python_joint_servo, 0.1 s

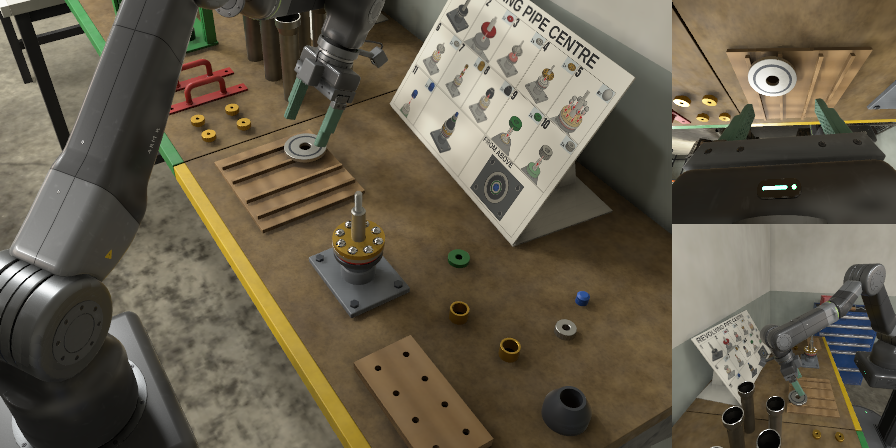R joints -34 60 50 13 95 27, 544 310 78, -47 -4 -88, 9 -100 0, 86. Torso joints 480. Base. Camera 114 -599 809, 34 64 -69, 87 -48 -2
arm.servo_j([-0.590, 1.046, 0.870, 0.232, 1.660, 0.471])
arm.gripper.move(0.086)
torso.move(0.480)
base.move(0.000, 0.000, 0.000)

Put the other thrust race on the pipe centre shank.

arm.servo_j([-0.588, 1.093, 0.826, 0.279, 1.663, 0.531])
